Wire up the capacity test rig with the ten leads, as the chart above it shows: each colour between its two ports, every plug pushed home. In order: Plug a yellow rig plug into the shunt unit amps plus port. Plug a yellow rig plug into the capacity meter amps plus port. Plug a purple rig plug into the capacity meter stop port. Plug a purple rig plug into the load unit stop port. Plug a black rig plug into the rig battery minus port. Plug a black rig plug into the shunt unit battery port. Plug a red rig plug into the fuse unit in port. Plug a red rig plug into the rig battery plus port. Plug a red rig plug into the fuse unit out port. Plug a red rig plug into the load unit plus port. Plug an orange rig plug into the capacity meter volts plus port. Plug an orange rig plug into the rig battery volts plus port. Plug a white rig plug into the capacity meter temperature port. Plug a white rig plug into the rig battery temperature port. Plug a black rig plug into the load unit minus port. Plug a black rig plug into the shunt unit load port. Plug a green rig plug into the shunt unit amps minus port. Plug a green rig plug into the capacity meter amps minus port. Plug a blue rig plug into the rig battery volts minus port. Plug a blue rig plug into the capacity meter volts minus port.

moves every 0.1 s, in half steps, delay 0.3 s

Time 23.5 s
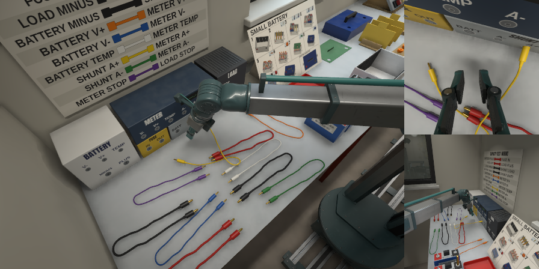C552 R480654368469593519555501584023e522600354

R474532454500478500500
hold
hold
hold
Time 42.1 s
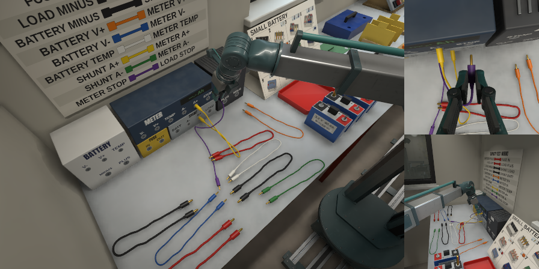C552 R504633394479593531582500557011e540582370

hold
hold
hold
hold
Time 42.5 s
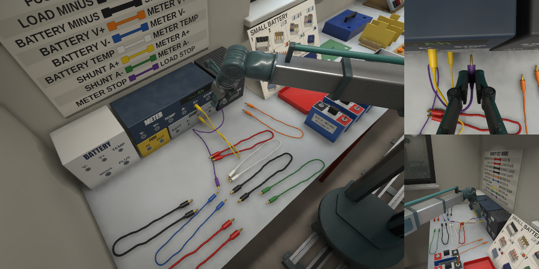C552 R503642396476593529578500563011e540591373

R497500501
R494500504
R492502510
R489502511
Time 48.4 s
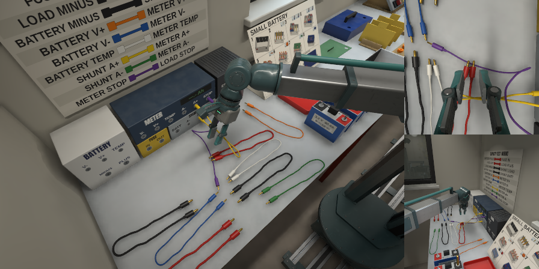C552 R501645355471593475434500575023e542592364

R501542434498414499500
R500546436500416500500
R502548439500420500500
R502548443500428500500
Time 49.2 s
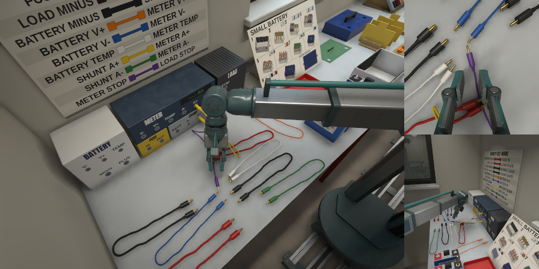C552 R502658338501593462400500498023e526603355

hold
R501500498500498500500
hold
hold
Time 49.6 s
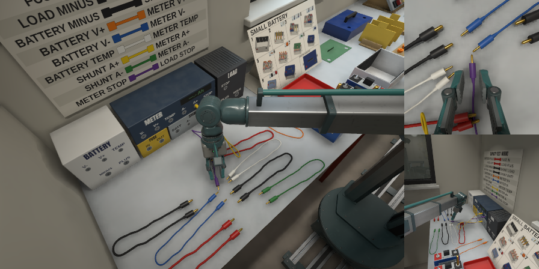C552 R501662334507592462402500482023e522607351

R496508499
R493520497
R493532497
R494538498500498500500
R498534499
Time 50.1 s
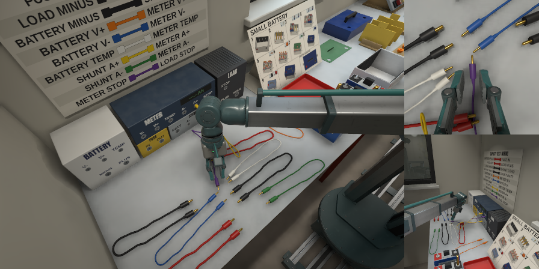C552 R501662334507592462402500482023e522608351

R500528500
R500518500
R501512498502500501477
hold
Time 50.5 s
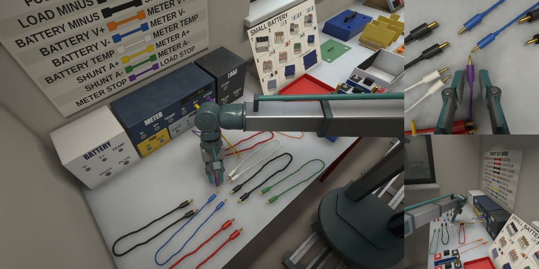C552 R500667333507592462402500481023e521612350

hold
hold
hold
hold
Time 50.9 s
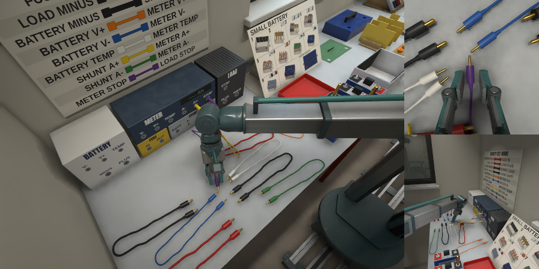C552 R501669333507593463402500481021e521614350

hold
R502492501
R501478503
R503454503500508500500
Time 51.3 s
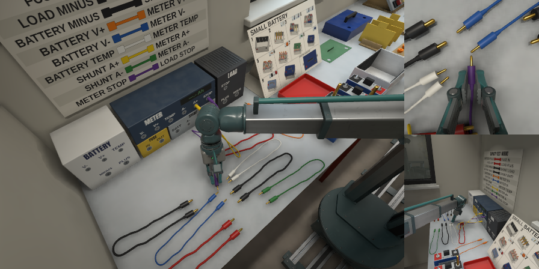C552 R501669333507593463402500481011e521614350

R508434507500518500500
R512414509498532499500
R515398510498544499500
R517386511498552499500
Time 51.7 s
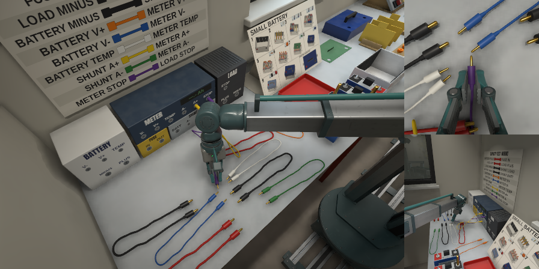C552 R501666333507593463402500482011e521612350

R517380511500556500500
R519374513500558500500
R520372514500558500500
R524374515500558500500
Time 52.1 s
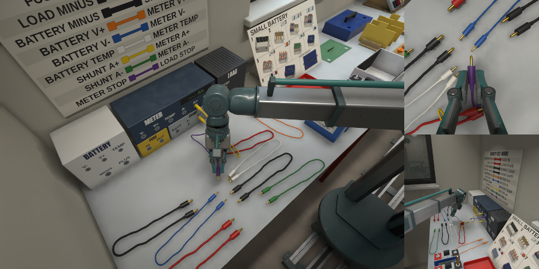C552 R503651335498592462400500504011e527600351

R527380514499556502500
R534390519499556502500
R542402524500554500500
R552420532500554500500
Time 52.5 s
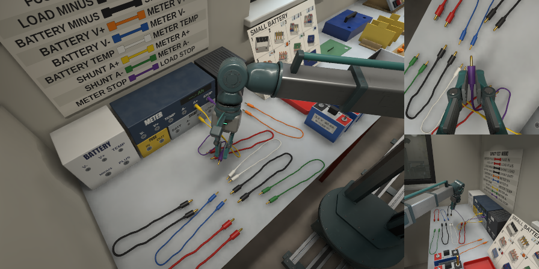C552 R506631336487593464406500534011e536583352

R561440538500554500500
R570460541500554500500
R580478543500554500500
R589488546500554500500
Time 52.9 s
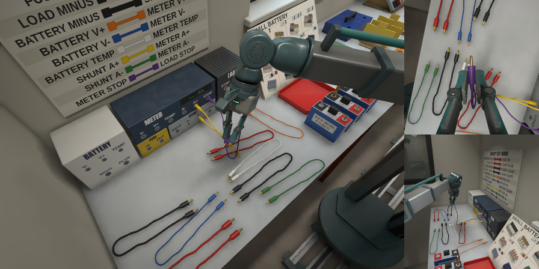C552 R513616340477592470420500560011e547569352

R597494549500554500500
R604492554500554500500
R610490554500552500500
R611488552500552500500
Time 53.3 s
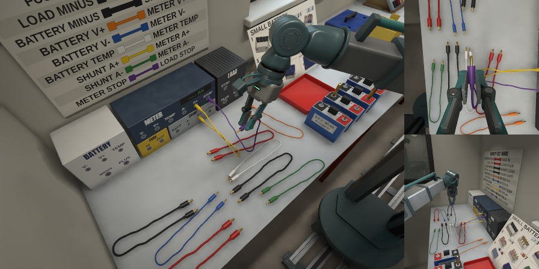C552 R525613346469592477440500580011e563566353

R605484550500554500500
R594480550500554500500
R581478552500554500500
R550486561501552498500
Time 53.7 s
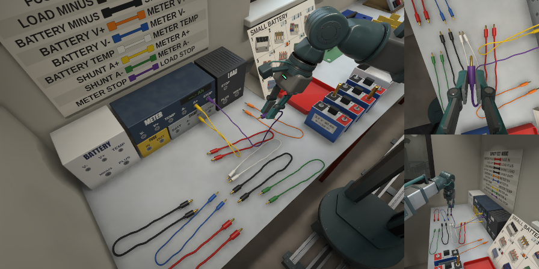C552 R541611354464592486464500593011e582565355

R512504571501552498500
R477524579501552498500
R452538582500552500500
R443544583500552500500
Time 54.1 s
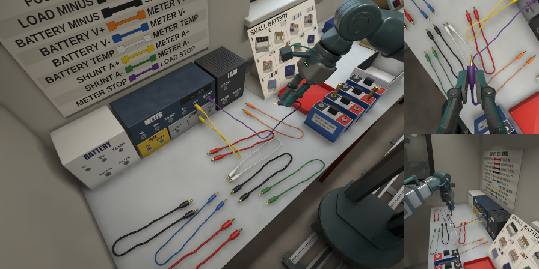C552 R553608361461592497492500600011e596563356

R441544585500552500500
R440544586500552500500
R440540586502554501500
R438540586502554501500
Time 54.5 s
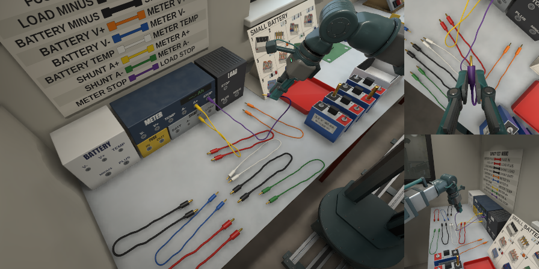C552 R546613374463592507519500598011e591566362

R436538585502556501500
R436538587500556500500
R435536589500556500500
R439540588500552500500
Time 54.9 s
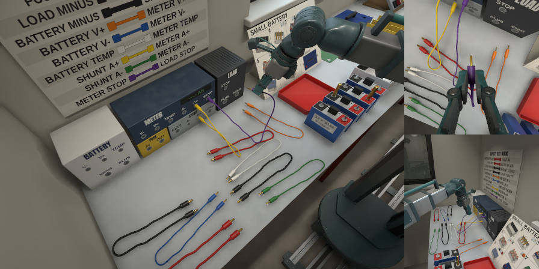C552 R537620387466592517546500589011e580571368

R444546582500548500500
R451562569500536500500
R461578554
R473586537
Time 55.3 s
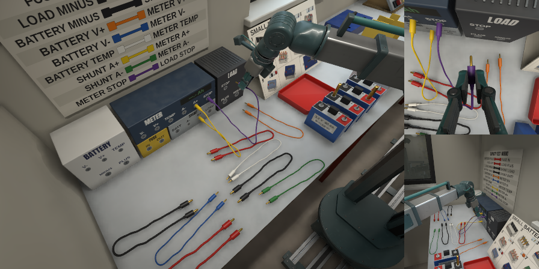C552 R527626400472593526569500572011e567576376

R483580523
R491560512
R496536505
hold
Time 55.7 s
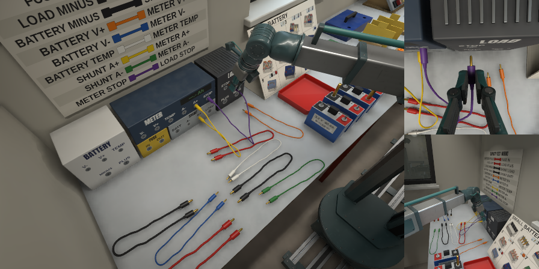C552 R521637409476593529578500563011e558584383

hold
hold
hold
hold
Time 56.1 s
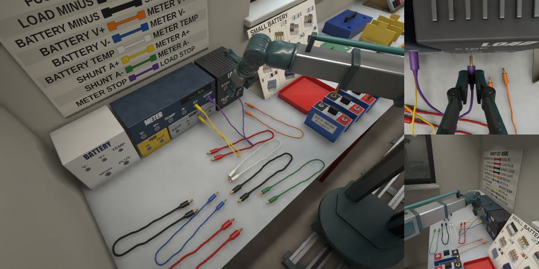C552 R520643410476592529578500563011e557591384

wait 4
R497500503
R495500509
R491500512
R491500514
R491500514
R491500514
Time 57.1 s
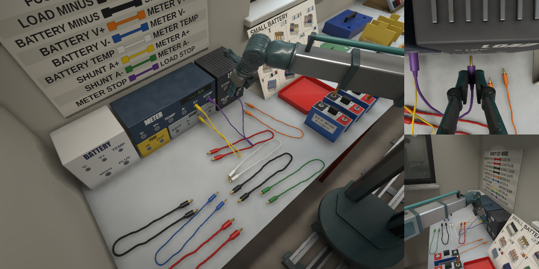C552 R520643410476593529578500563011e556591385

R491500512
R489500511
R489500513
R488500515
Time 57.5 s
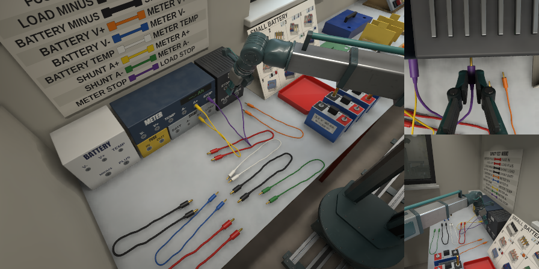C552 R518643412476593529578500563011e555591387

R488500515
R488500515
R487502519
R487502519
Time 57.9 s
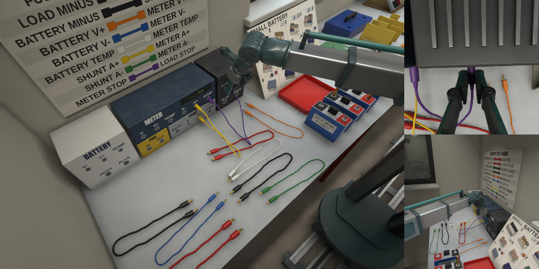C552 R517643414476593529578500563011e553591388

R487502517
R487502519
R486500520
R497502501502500501500
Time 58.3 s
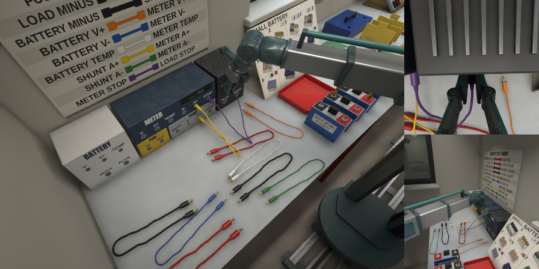C552 R516643415477593528578500563011e552591390

R497500501
hold
hold
hold
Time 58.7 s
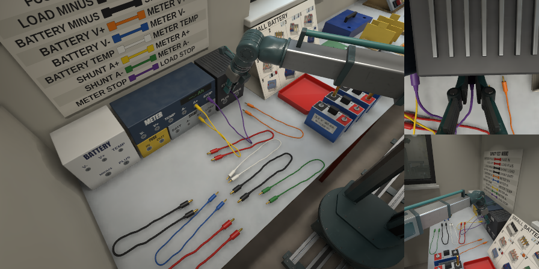C552 R516643415477593528578500563011e552591390

hold
hold
R500500500500500500500
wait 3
R500500500500500500514
R500500500500500500511
hold
hold
R501496498502500501500
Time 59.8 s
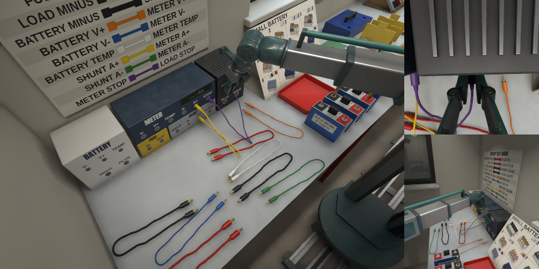C552 R516643415477593528578500563011e552591390

R505476491503500503500
R514452480
R531434458
R546426438
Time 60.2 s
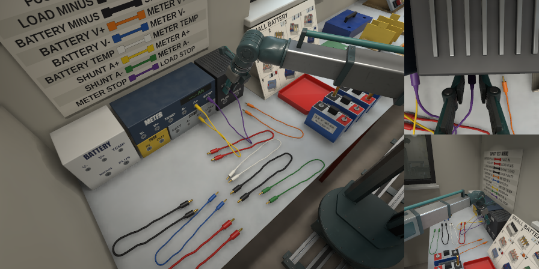C552 R516643415477593528578500563022e552591390

R561428422
R568430416
R567440418
R557452427
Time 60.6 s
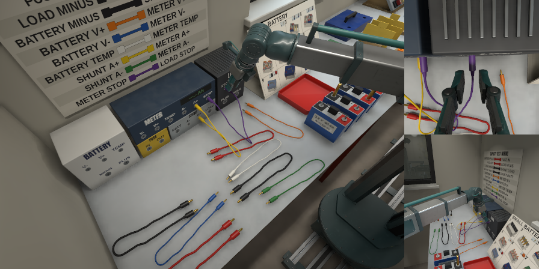C552 R520635410476592529578501563022e556584385

R540470451
hold
hold
hold
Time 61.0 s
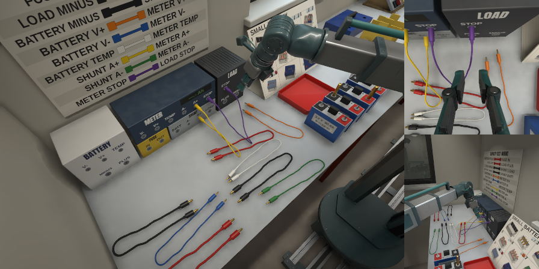C552 R529625397475592529578501563022e566576373

hold
B502500500
B511500500
B526500500
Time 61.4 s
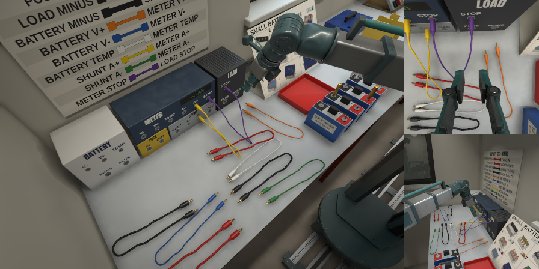C552 R532623394475592529578501563022e569574370

B537500501
B538500501
B527500500
hold
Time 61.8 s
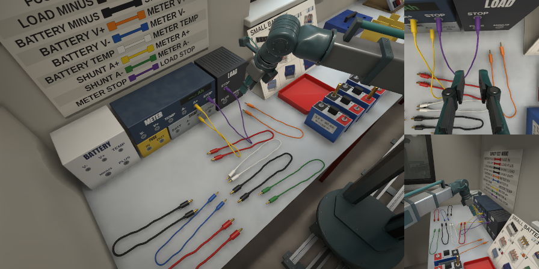C552 R527623390475592529578501563022e566574368

hold
R504498501500500500500
R500500500
hold
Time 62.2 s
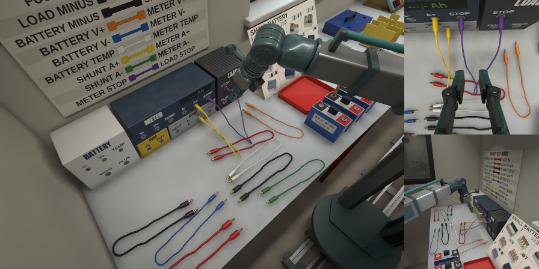C552 R519623384476592529578500563022e556574360

hold
hold
R492506486500510500503
R483512470500522500500
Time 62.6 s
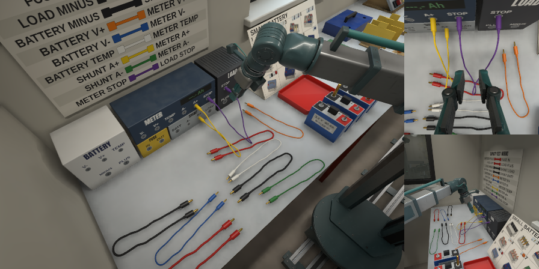C552 R520623385476592530578500563022e557574361

R469520450500536500500
R458526435500548500500
R448534421500556500500
R444538411500562500500
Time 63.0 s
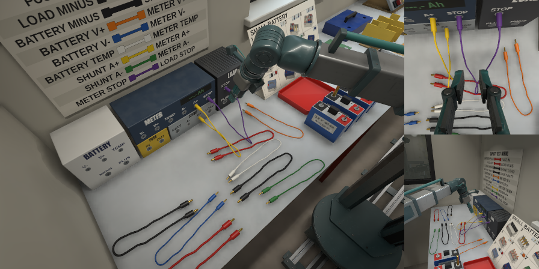C552 R519624383478592531581500558025e556575359

R436542403500564500500
R431546398500564500500
R430548395500564500500
R433548394500562500500
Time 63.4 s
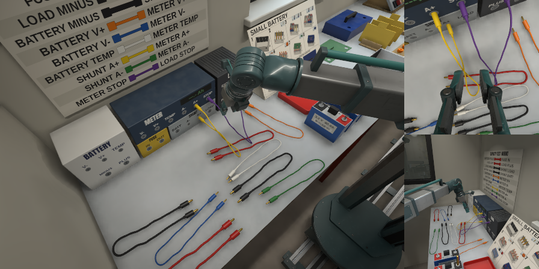C552 R511629371487592536595500533025e544579348

R434550390500562500500
R434550386500562500500
R431554382500564500500
R429556382498564499500
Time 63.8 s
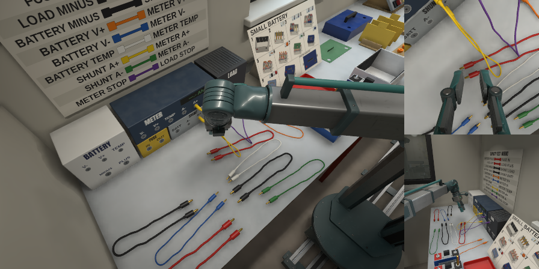C552 R500636356500592538600500500025e527584334

R427558385498564499500
R427558387498564499500
R429558392500562500500
R431556398500562500500
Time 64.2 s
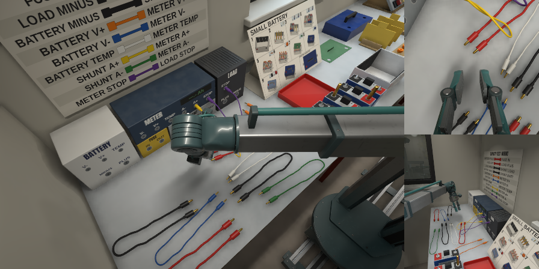C552 R489644339512592536594500467025e510591320

R439556407500562500500
R443554419499562502500
R455550432499560502500
R466544447500554500500
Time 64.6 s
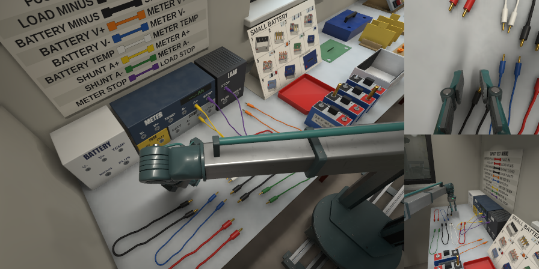C552 R478653323524592530579500438025e493599308

R479530464500538500500
hold
hold
R499502497
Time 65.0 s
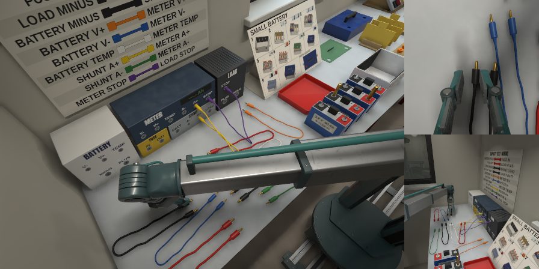C552 R471661313532592522556500417025e480606303

hold
hold
R499504502498502499509
R499508502
R497518501
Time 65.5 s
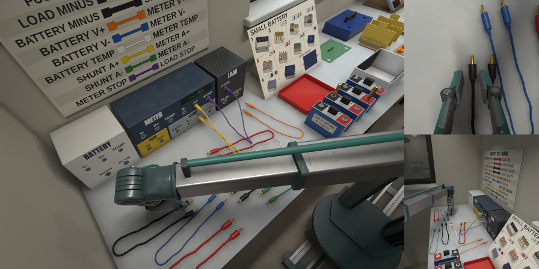C552 R470662311533592520551500414025e478608302

R496524500500502500500
R496532500
R496534500
R496530499
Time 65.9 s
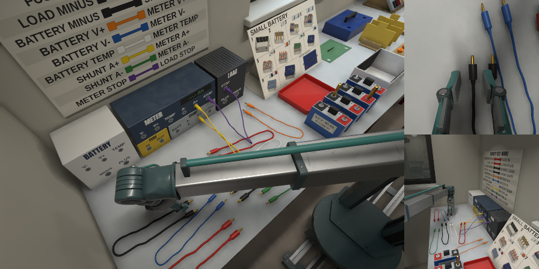C552 R470663312533592519550500414034e477609302

R498524499
R499516497
R501510498500500500466
hold
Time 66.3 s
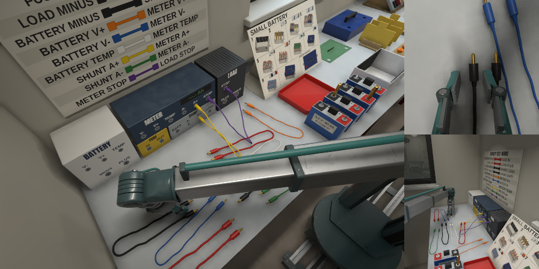C552 R469668312533592519550500413034e477613302

hold
hold
hold
hold
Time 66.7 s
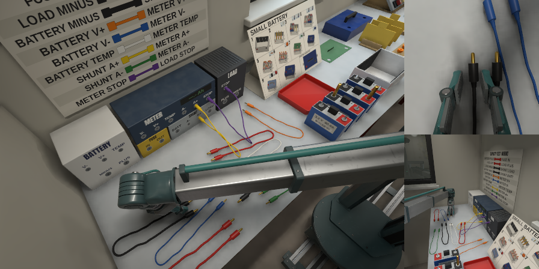C552 R469670311533592519550500413021e476615302

R500500500
R499486502
R499470502
R499448504500492500500
